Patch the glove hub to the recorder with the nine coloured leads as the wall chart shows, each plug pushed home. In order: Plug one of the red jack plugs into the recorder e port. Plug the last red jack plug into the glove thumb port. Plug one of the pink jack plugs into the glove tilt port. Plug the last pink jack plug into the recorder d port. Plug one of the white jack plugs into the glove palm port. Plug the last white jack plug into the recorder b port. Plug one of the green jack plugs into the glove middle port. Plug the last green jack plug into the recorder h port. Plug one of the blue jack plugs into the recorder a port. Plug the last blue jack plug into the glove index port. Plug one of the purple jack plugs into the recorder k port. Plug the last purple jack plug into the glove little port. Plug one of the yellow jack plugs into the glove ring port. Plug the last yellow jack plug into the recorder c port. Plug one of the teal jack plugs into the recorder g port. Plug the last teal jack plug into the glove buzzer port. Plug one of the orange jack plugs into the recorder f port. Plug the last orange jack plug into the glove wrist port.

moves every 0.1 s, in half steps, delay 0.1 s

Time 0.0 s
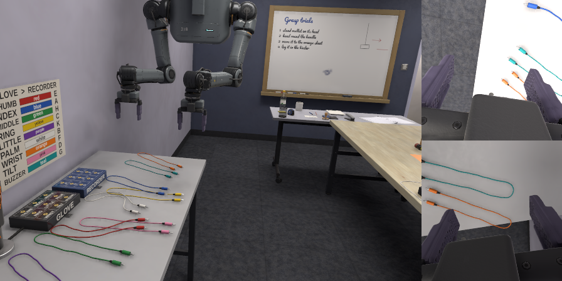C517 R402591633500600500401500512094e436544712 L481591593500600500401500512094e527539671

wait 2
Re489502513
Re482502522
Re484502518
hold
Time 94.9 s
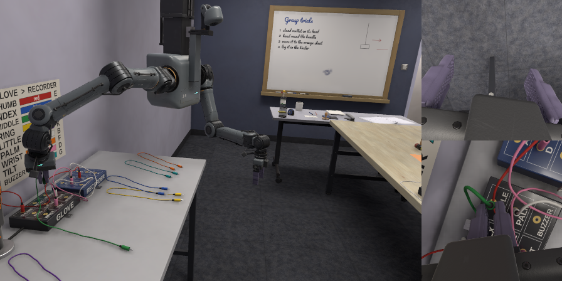C517 R345633533481587545592500540010e412534551 L570674653500600500459500409094e510622720

R500516500
R500504500
hold
hold
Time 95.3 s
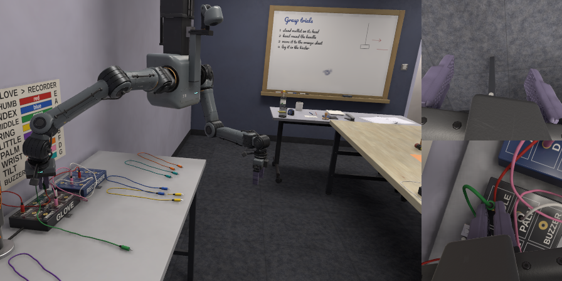C517 R344637534481587546592500540010e410537551 L571674653500600500459500409094e510622720

R502506501
R503510499501500503500
R501510498
R501510498
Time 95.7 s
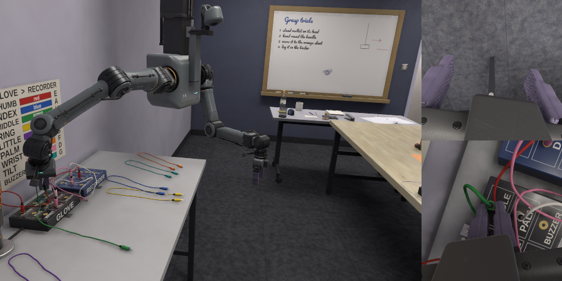C517 R345638533480587546592500540010e411537551 L571674653500600500459500409094e510622720

R500512500
R500510500
R500506500
hold
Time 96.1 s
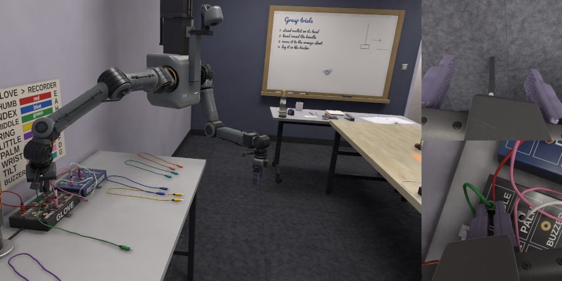C517 R345641533480586546592500540011e410539551 L571674653500600500459500409094e510622720

hold
R500506500
R500512500
R502516501
R504518501499498497500
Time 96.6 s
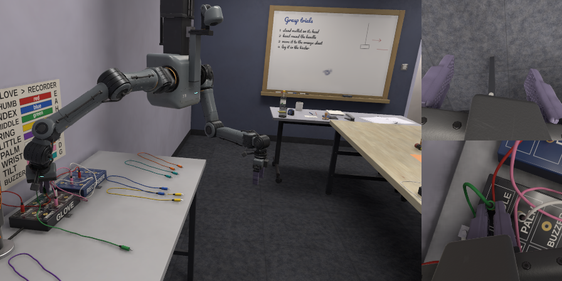C517 R345642533480586547592500540010e410539551 L571674653500600500459500409094e510622720

R504518501497498497500
R506520502
hold
hold
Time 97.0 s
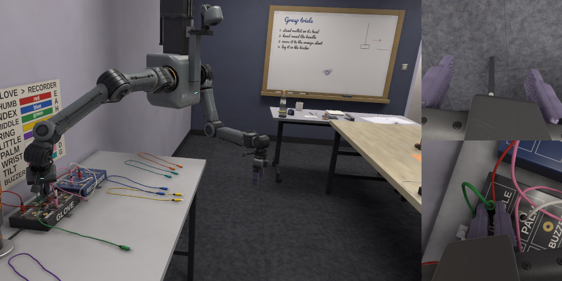C517 R345643533480586546591500541011e410540551 L570674653500600500459500409094e510622720

R504508501498500499500
R500500500500500500500
R499492502
R499486502498502499500
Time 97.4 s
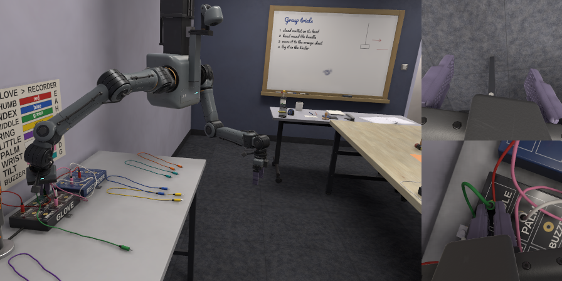C517 R345643533479586546591500541011e410540551 L570674653500600500459500409094e510622720

R499478502
R500476500
R496480499
R494484498
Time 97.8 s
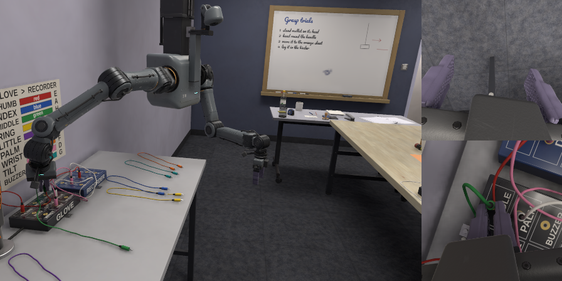C517 R345639533480587546592500540010e411538551 L571674653500600500459500409094e510622720

R491494495
R490504492
R493512496
R496514499
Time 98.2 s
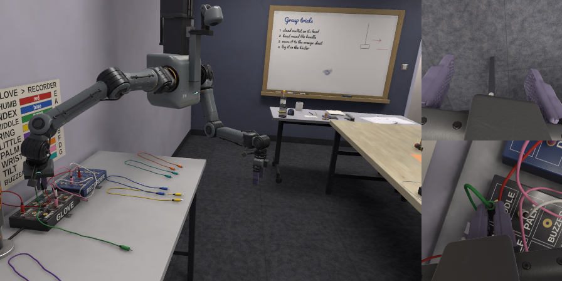C517 R343638532480586546592500540010e409538552 L571674653500600500459500409094e510622720

R500510500
R502504501
R509502505
R515502507
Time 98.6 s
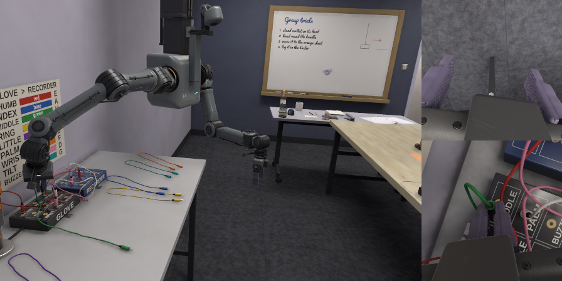C517 R343640532480586546592500540010e408540552 L571674653500600500459500409094e510622720

R511500506
hold
hold
R500500500
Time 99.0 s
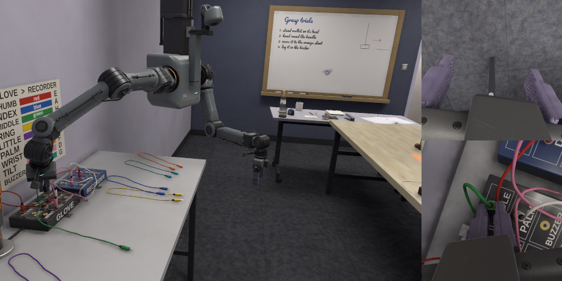C517 R345640533480586546592500540010e410538551 L571674653500600500459500409094e510622720

hold
hold
hold
R500504500
R500506500
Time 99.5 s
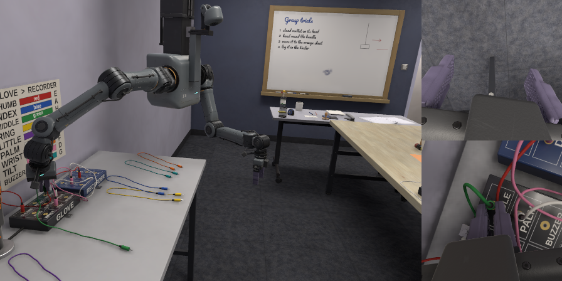C517 R345640533480586546592500540010e410538551 L571674653500600500459500409094e510622720

R500506500
hold
hold
R500506500
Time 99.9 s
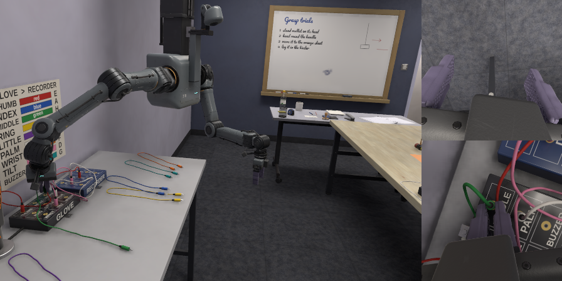C517 R345641533480586546592500540010e410539551 L571674653500600500459500409094e510622720

R500512500
R502516501499500497500
R504516501
R506518502
